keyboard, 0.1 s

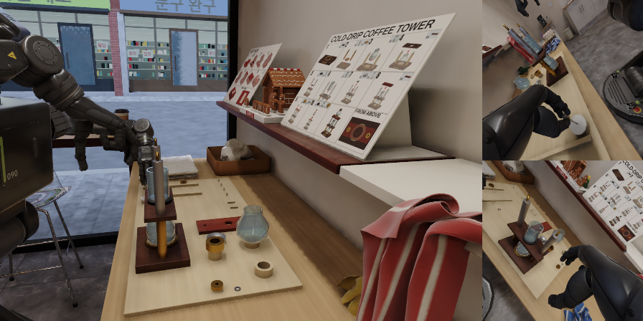R -276 189 643, 0 100 0, 83 0 56, 73, tips 15 3 124, 24 91 125, 6 91 125, -10 41 65, -22 39 59. L -364 422 1176, 5 99 -13, -33 14 93, 3, tips 15 -35 124, 24 -52 125, 6 -55 124, -9 -40 61, -21 -39 55. Base. Camera 1281, 1 27 96, 100 -2 0

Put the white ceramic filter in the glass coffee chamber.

L> r3 x3 ring 0 0 -2 little 0 -1 -1
